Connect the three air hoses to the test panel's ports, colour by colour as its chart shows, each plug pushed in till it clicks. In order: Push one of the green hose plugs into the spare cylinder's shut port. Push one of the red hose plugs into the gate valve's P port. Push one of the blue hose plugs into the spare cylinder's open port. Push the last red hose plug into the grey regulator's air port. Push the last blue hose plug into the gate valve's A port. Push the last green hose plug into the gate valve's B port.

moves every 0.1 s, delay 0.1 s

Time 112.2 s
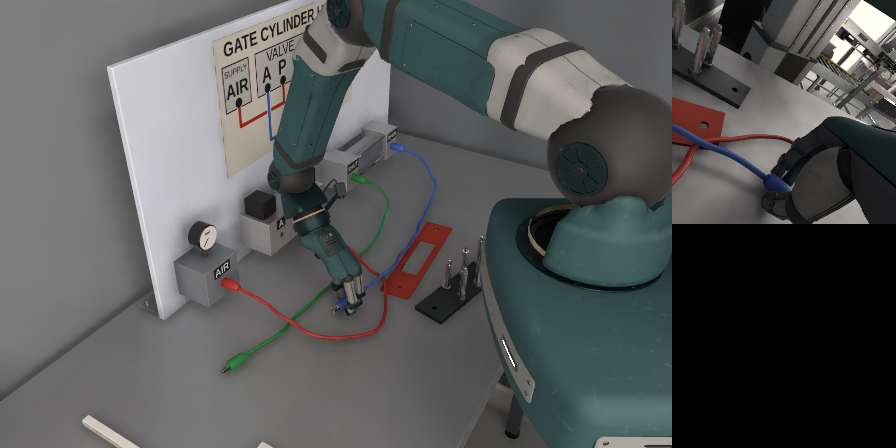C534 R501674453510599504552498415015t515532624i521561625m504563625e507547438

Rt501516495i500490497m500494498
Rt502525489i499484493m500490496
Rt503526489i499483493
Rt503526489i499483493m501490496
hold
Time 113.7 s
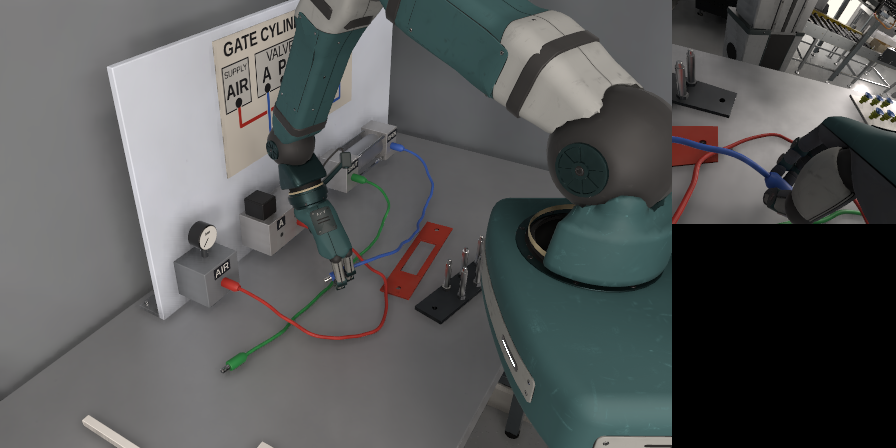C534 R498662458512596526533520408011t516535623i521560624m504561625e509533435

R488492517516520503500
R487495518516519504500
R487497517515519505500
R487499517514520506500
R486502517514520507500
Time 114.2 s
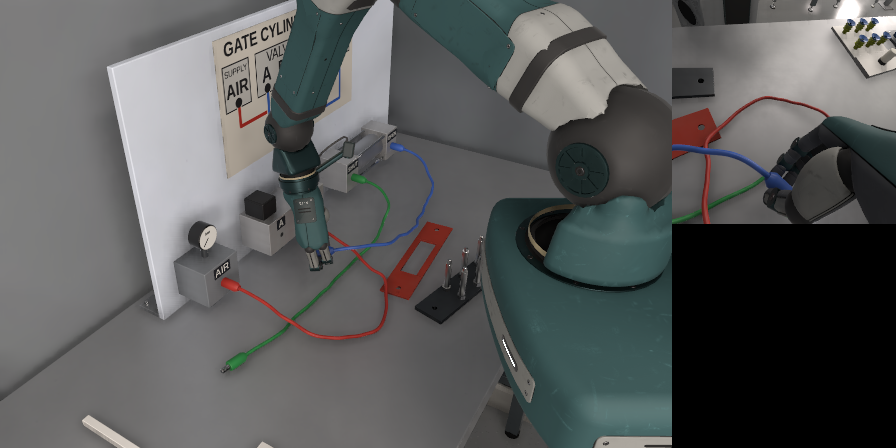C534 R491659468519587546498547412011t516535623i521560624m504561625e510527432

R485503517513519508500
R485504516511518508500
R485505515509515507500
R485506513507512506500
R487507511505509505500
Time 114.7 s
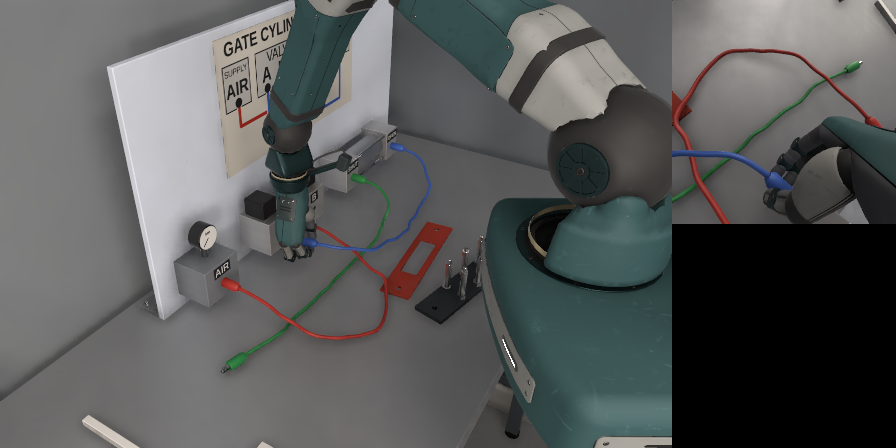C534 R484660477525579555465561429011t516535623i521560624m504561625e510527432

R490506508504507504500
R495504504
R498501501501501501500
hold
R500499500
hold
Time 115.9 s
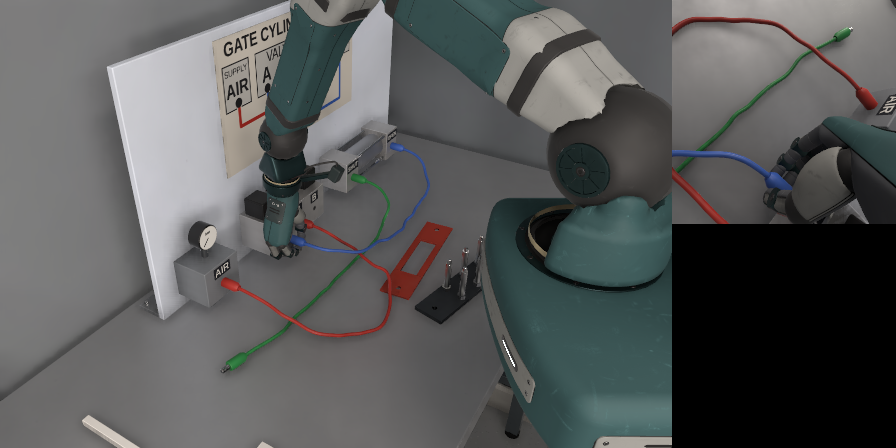C534 R479663481524577559455563437011t516535623i521560624m504561625e508530433

R496499502
R496499501
R497500502
hold
hold
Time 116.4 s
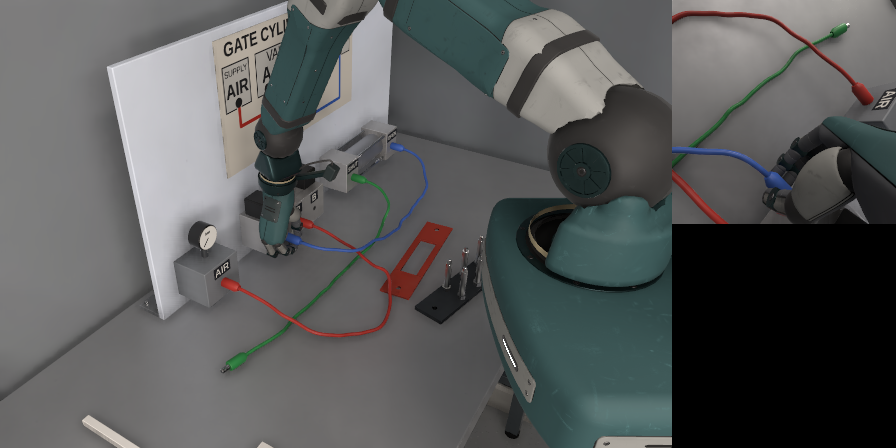C534 R477663482524577559455563437011t517535623i521559624m505561624e508531433

hold
R498500501500498500500
R498499501500497499500
R497499502
R497499502500499500500
R496499503500499500500
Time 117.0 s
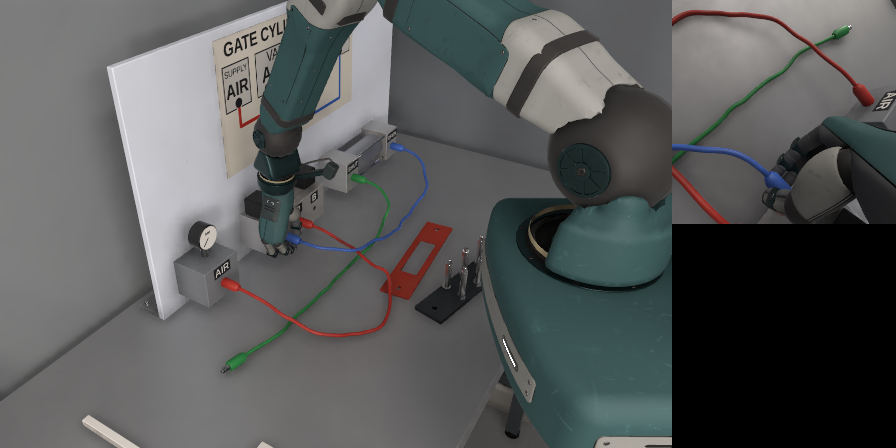C534 R477662483523577559457563435011t517534623i522559624m505561624e507532433

R495499503
R494499504t500525490
R492498505500499500500
R491498506
R490498507501499501500
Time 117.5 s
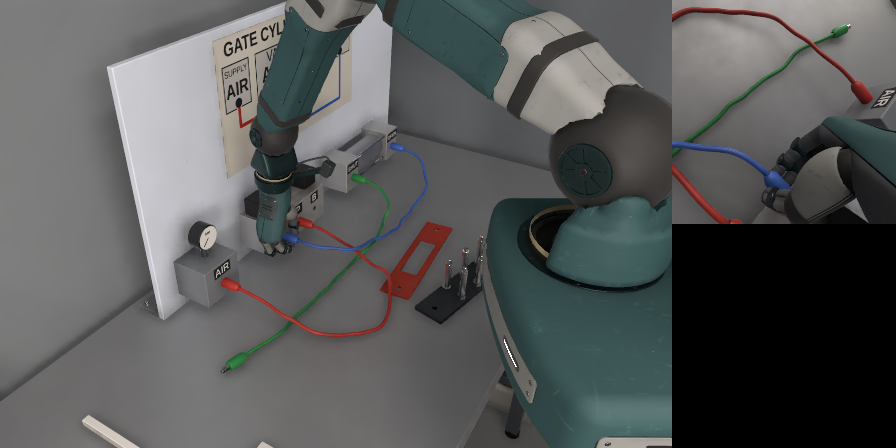C534 R475662483523577559458563434010t518535623i522560624m505561624e507533433

R491499506
Rt501526488m499491496
R495499504
R497499502
R497499502
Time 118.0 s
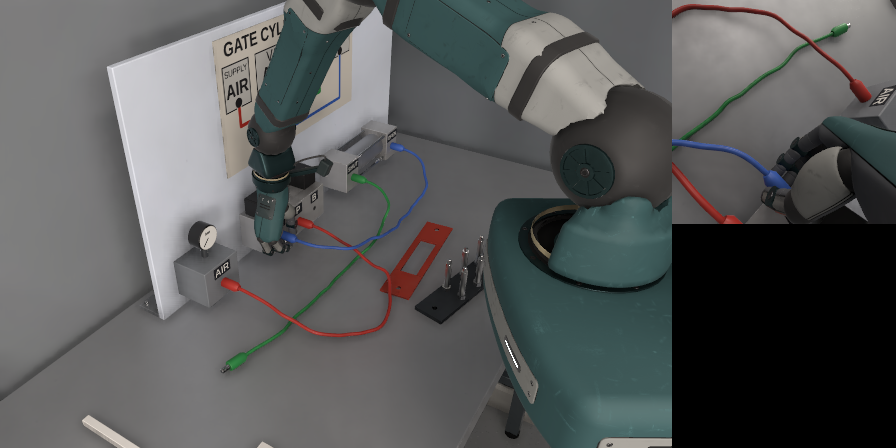C534 R474663484523577559459563434010t518535623i522560624m505561624e507534434

R497499502
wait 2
R497499501t500513495i499491497m500495498
Rt501500500i500499500m500499500
R498499500500501500500t500498500i500502500m500502500
R499498499t500497500i500504500m500505500
R500493493t499492500i500509500m500509500
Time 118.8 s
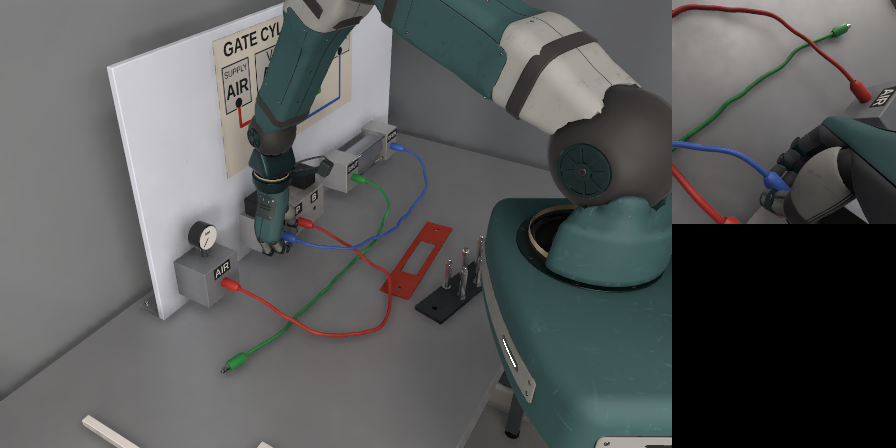C534 R474662484523577559458563434015t518532624i522561625m505561625e507533433

R502486485501500501500t498491500i500510500m499511500
R506483475502506503500t498493501i500506501m499507501
R509484467502515505500m499502501
R508487462502523508500
R505489460501528510500
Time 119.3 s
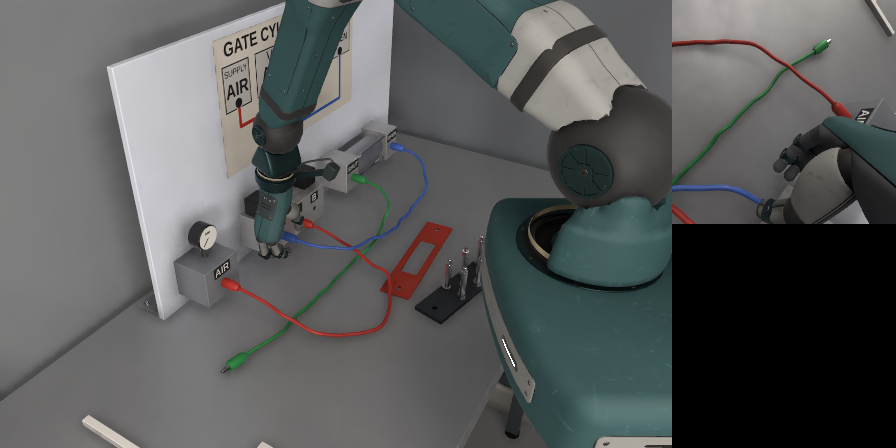C534 R477656472526577558446562443033t516523624i522571626m504572625e508523428

R502491460500531512500m500499500
R499493462499531513500
R497494464498531514500
R495495466497531515500
R493496466496530516500
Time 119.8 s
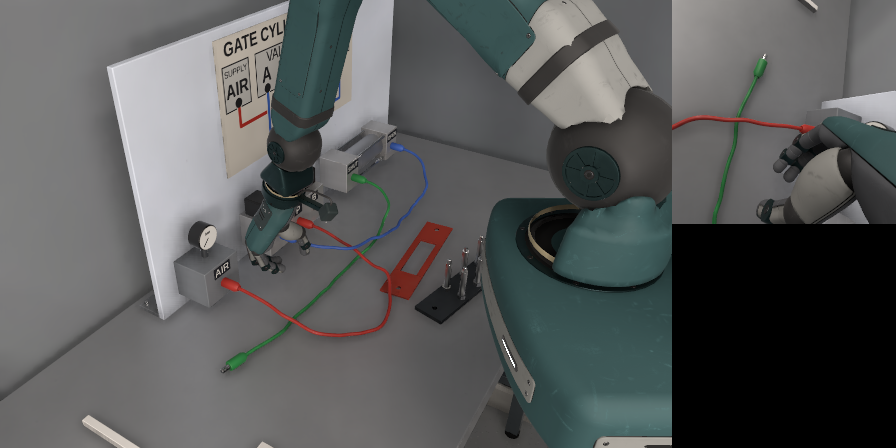C534 R478652452535585540412545483033t516523624i522570626m504570625e508512419

R491497466495529517500
R490499465493528518500
R489501465492528518500
R487505465490527518500
R485509465489524518500
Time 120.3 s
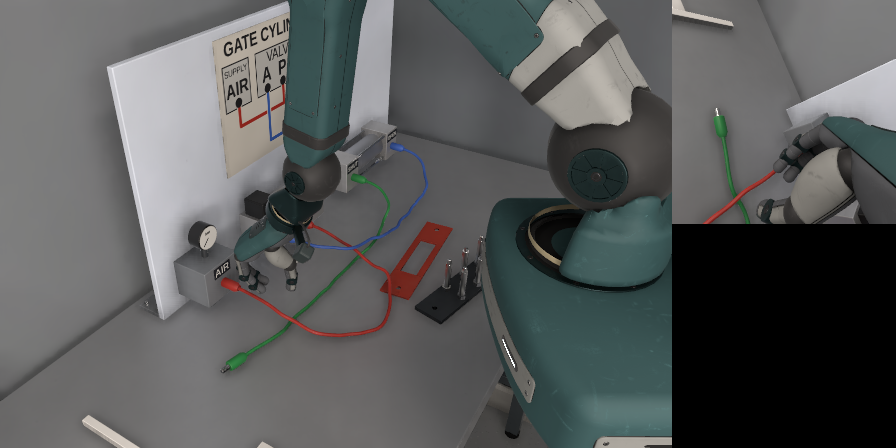C534 R473651434521597514405516528033t516523624i522570626m504570625e506509412

R480513470490520517500
R478516477490516515500
R479516486492512511500
R484514493494508507500
R491509497497504504500
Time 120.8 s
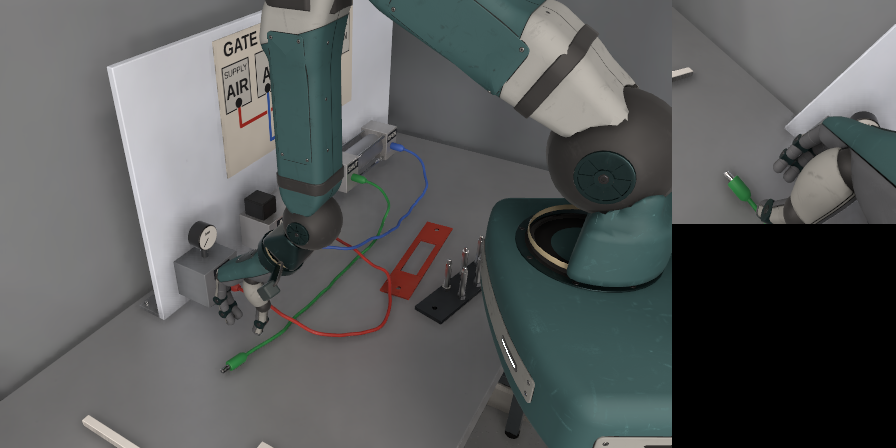C534 R462659422497600495416500555033t516523625i522570626m504570625e496518408

hold
hold
R500500500500500500500
R499501500t499501500i500499500
R498506498t500505499i499496499m500498499
R496511496500499500500t499503500i500498500m500498500
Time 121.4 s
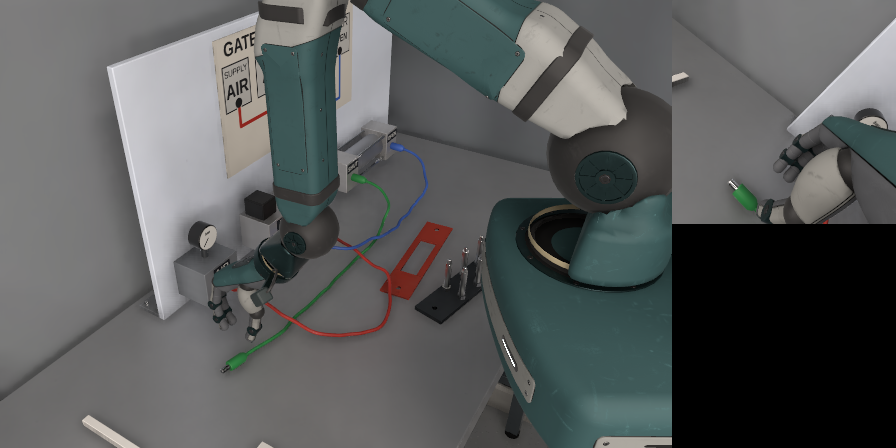C534 R460660421494600493418499557032t516523624i522570626m504570625e494521408

R496515496500498500500t500505499i500496499m500498499
R496517496t500499500i500501500m500501500
R498518497500499500500t500499500i500501500m500499500
R499517499i500501501
R501515500
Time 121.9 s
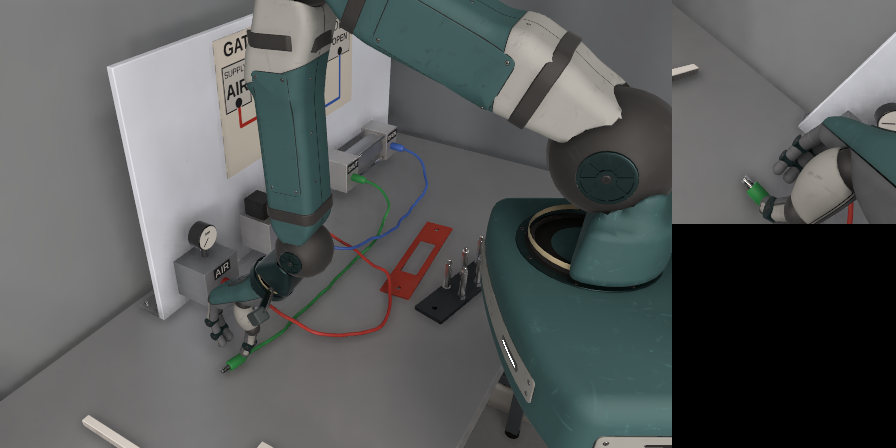C534 R459668419495600493417499555027t515526624i521568625m504569625e490528409

R501513500
R501510501
R500508501
hold
hold
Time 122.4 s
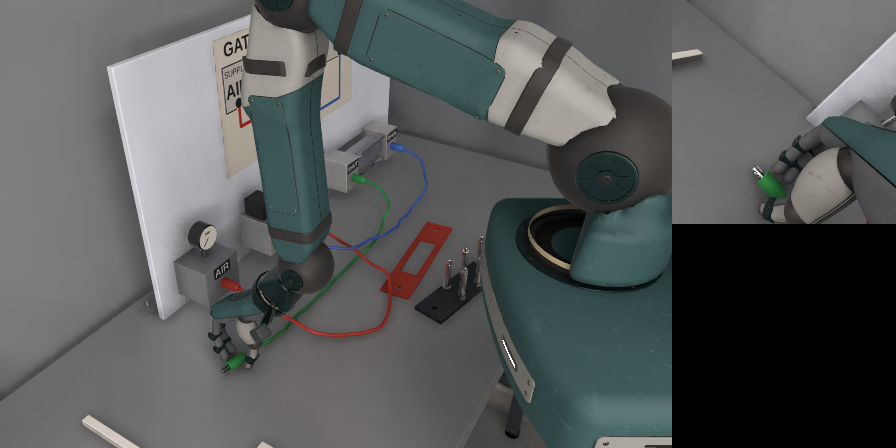C534 R459674420495600493417499555027t515526624i521568626m504568625e488535410

Rm500501501
hold
hold
R500501498
hold
R500501498
Rm500502501
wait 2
Rt500504500i500495499m500496500
hold
Rt500504500m500495500
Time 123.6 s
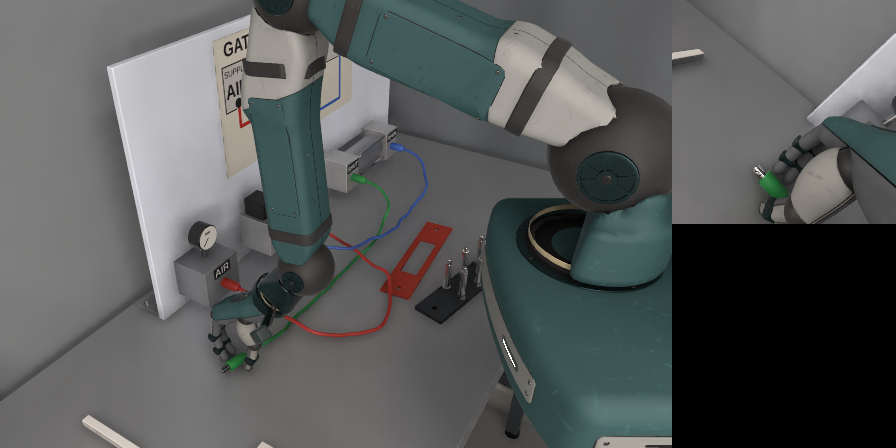C534 R459674419494600493417499555026t515526624i521567626m504567625e488535410

Rm501500500
Rt501508498i500494499m500498500
Rt501515495i499490497m500496498
R500501499t501513496m500496499
Rt501510497
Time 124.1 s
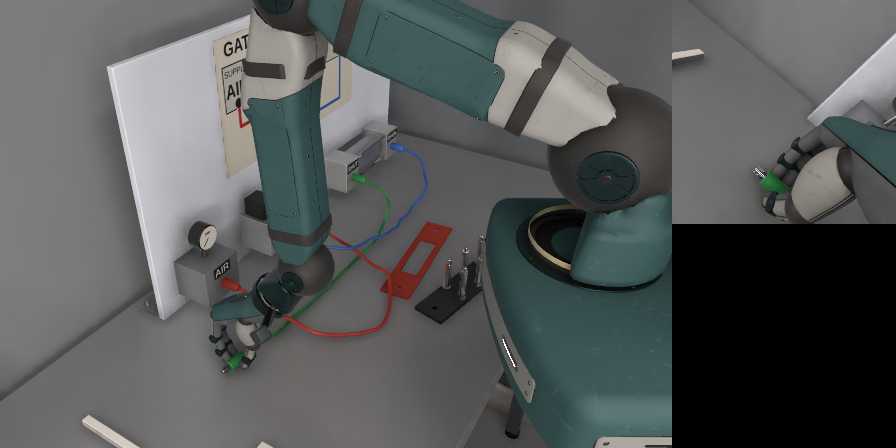C534 R459675419494600493417499555014t515533623i521561625m504562624e488535410

R500501499t502508498i500492498
R500503499t502507498i500493498m500499500
R500504499t501506498i500494498
R500505499t501505499i500495499m500500501
Ri500496499m500501501
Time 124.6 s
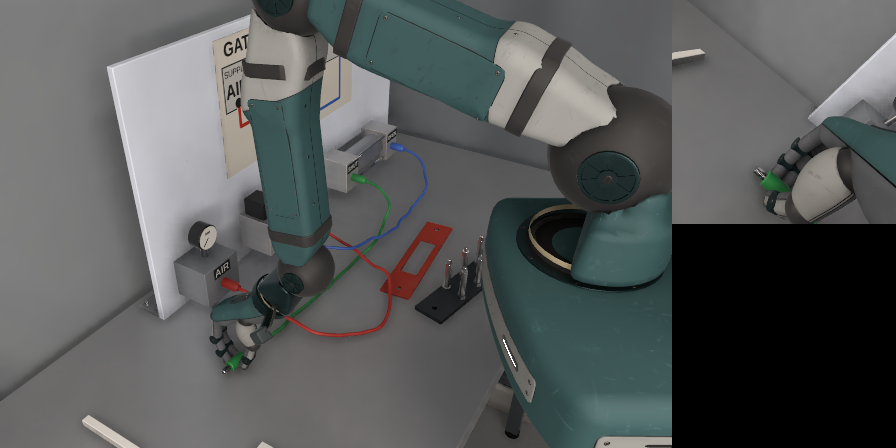C534 R459675419494600493417499555013t515533623i521561625m504561624e488535410

Rt501504499
hold
Rt501503500
Ri500497499
Rt502510497i499492497m500499500
Rt503520493i499485495m500496499
Rt504526489i499481492m500494497
Rm500494498
Rt504526489i499481492m500493498
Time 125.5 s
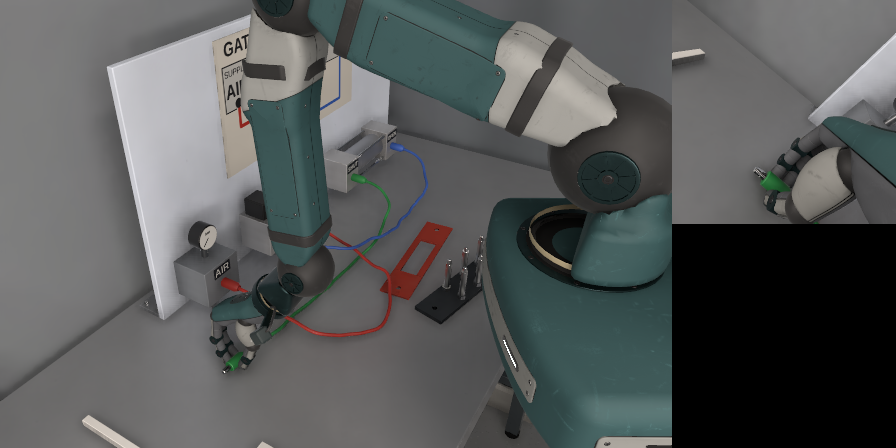C534 R459675419494600493417499555011t515534623i521560625m504561624e488535410

hold
R500502499
R500498499
R503490500
R508480502499502499500t504523491i496484493
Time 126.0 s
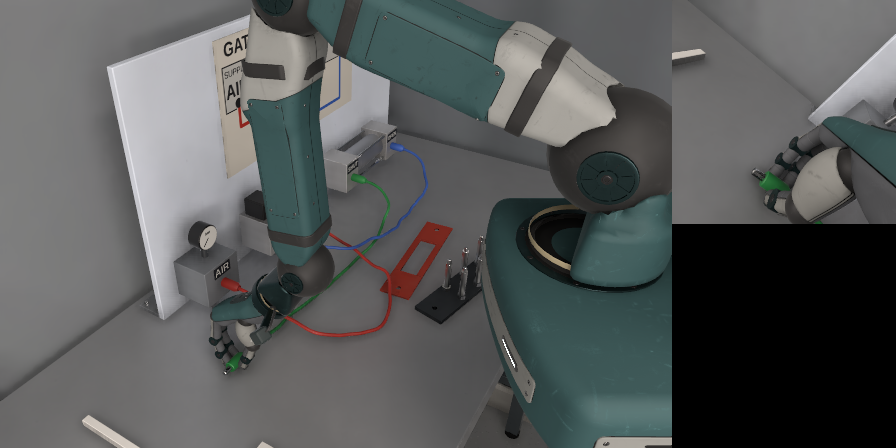C534 R459675419494600493416499555011t515534623i524559625m504561624e488535410

R514472503497505498500t504517494i496487495m501496498
R519466504495508496500
R524462506493510494500t505518493i499486494
R530459509491512492500t505522491i499483493m500495498
R534459511490515491500t506524490i499481492
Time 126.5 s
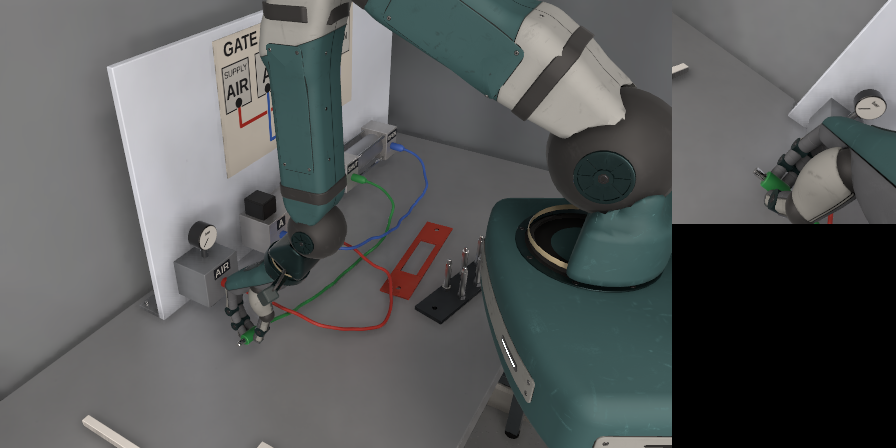C534 R467660420498599486423507563011t514534623i521560625m504560624e497518409

R536459511488517489500t506526490m500494498
R536460511487518488500
R536461512487519488500
R536463514487520488500
R534464516486520488500
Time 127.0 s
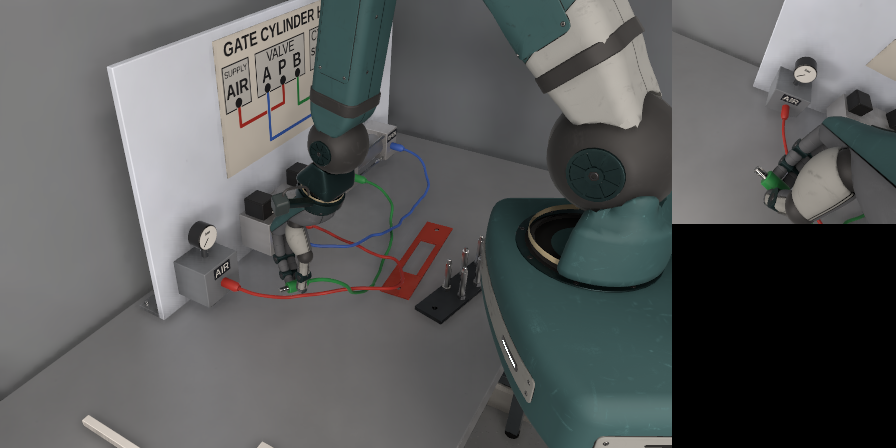C534 R485639424508593465448534579010t515535623i519560625m504559624e518496406

R532466518487520488500
R531467519487521489500
R531469520488522490500
R531470521488523491500
R531471524489523492500
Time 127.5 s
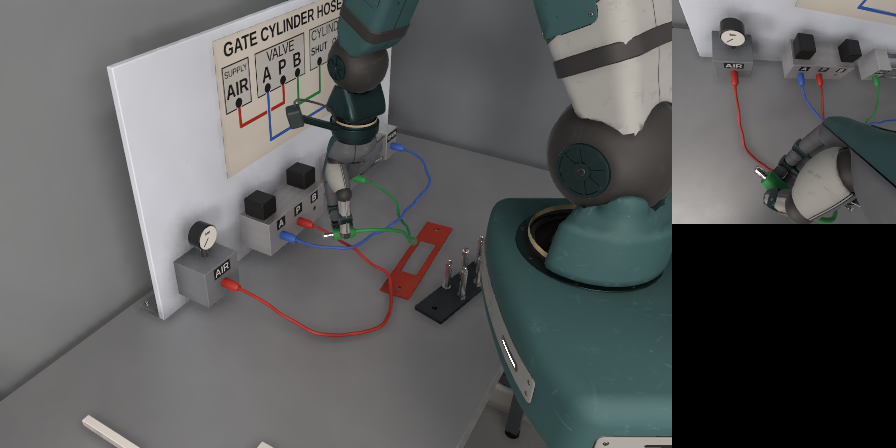C534 R502621431507581442488558580010t515535623i519560625m504559624e535487403

R531471527490524493500
R530473531491524493500t504525489i501480491
R527476536492525494500
R521484542494524495500
R513495548497521496500
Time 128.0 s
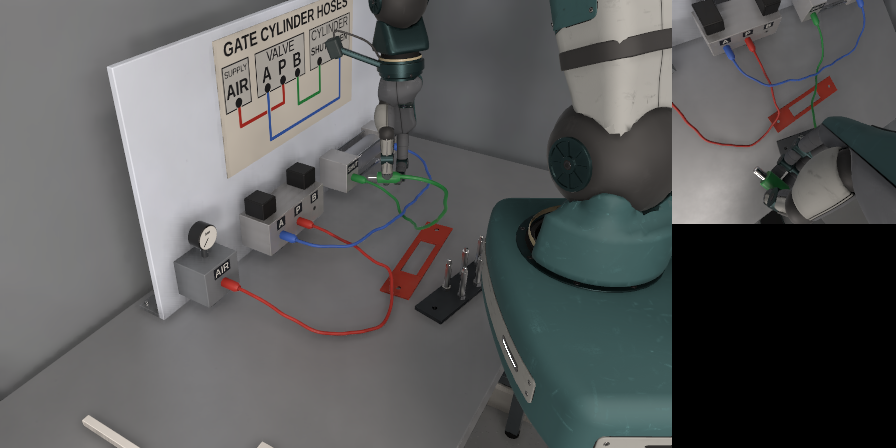C534 R518606446487571430529570566010t515535623i522560625m504560624e545485406

R505508550499518497500
R499520549500515498500
R494529545503511499500
R489534540505508500500
R485537536507506501500
